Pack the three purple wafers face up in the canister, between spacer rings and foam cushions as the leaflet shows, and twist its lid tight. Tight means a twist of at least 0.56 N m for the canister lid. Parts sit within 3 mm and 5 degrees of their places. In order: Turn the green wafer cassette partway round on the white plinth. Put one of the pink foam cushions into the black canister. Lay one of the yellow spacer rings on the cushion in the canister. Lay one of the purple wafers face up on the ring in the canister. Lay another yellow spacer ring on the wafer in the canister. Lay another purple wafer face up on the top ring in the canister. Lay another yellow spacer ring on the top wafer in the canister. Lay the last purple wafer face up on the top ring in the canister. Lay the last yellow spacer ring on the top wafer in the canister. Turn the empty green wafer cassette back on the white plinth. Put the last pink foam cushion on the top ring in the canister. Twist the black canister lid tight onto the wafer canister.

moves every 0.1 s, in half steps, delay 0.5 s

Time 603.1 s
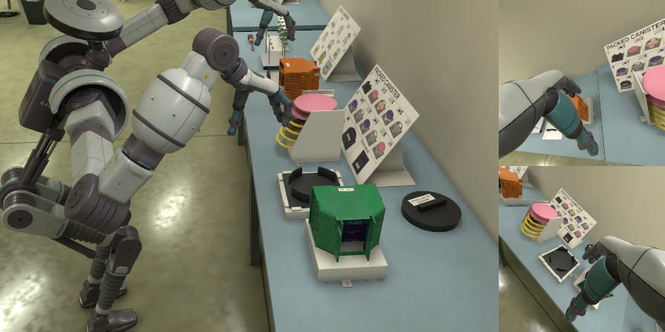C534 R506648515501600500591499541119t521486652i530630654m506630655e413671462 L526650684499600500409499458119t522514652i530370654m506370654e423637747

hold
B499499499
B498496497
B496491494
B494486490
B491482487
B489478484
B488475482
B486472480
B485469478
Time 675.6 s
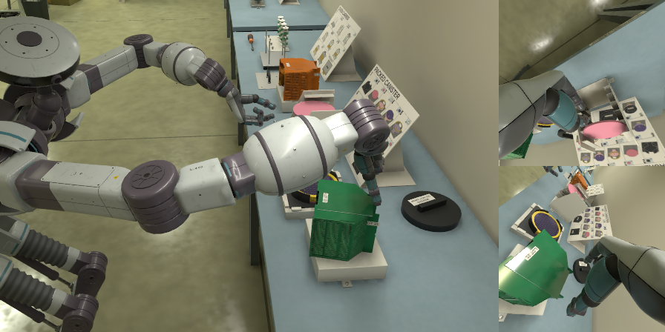C534 R578672486534594493520500598075t522493653i521621655m509555593e454647437 L519694622599513506512403520003t521459653i524425655m508446593e394667701

R500550500 L554502503
R499562501 L566504504e535496482
R497562500 L568502503
R499550499 L558500504
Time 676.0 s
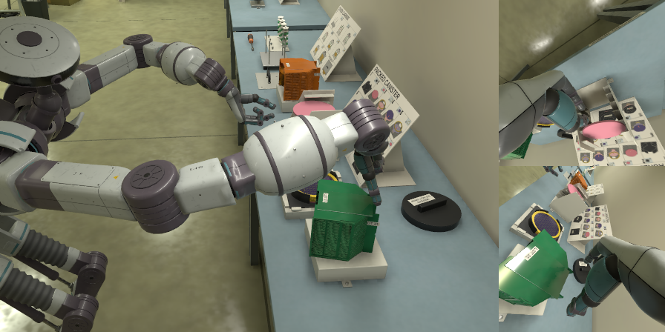C534 R578672486534594493520500598075t522493653i521621655m509555593e454647437 L519694622599513506512403520003t521459653i524425655m508446593e395667701

R497538500 L542498503
R499534501t500503500i500501499 L528500503t500499500i500502500
R500522500t500506500i500498499 L516498501t501496500i501505500
R500512500t499509500i500495499e496500496 L508500500i501505500
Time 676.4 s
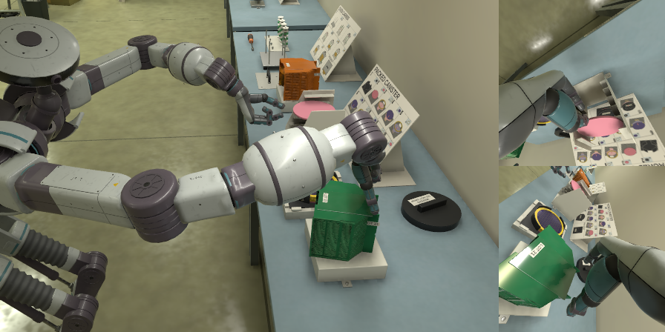C534 R578682486534594493520500598075t522493653i521621655m509555593e453654433 L531695623599514506512403519003t521459653i524425655m508446593e402667697

Rt499501500i500505499 L503500500t500496500i501506500
Rt500505501i501501500m500500499 Lt500497500i501505500
Rt501513501i501491501m500499496 Lt500496500i500504500
R500500500500502500500t501518501i501482502 Lt500496499i500505498m500500499
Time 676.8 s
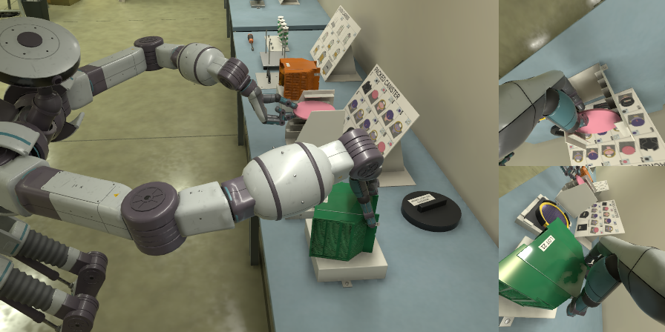C534 R578690486534594493520500598072t522495653i521620655m509555593e453658432 L539695623599514506512403520002t521458653i524426655m508446593e406667694

Rm500500496 Lt501490497i502511496m501500496
Rt500513500m500500496 Lt502486495i503515494
R500498497500504500500t500513500i500490500m500500496 Lm500500496
R500498494500508500500m500500496 L497500500t501486495i502515494m500500496
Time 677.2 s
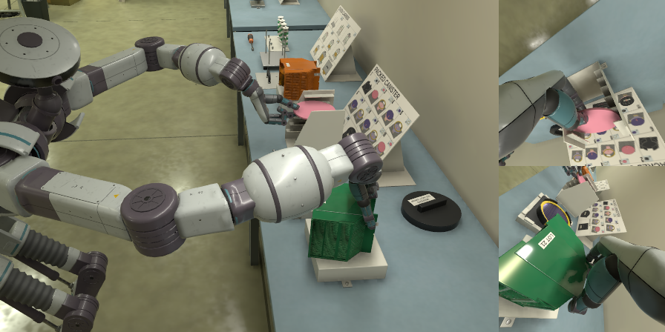C534 R578691486534594493520500598067t521500654i521620656m509555592e453657431 L540695623599513506512403520000t522455653i525432656m508446593e407667694

R500498492500518500500i500489501m500500496 L487498499m500500496
R499498487500526500500 L473498499i502514495m500500496
R496496484500532500500t501510500i501488501m500500496 L451498499m500500496
R494496480500538500500 L432498497e456494527
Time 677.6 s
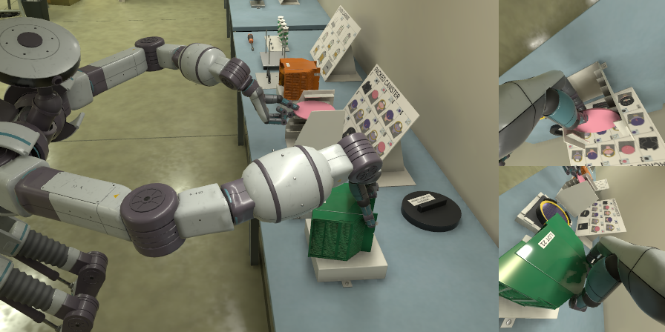C534 R578691486534594493521500598058t521506654i522613656m509554586e452657431 L540695623599513506512403520000t522453653i525434655m509446589e407667694

R493496482499540499500 L421498494m500500496
R490498482499540499500m500502499e477470475 L418498494
R490500482500540500500 L412502494500500500500
R490498484500540500500 L411500490m500498499
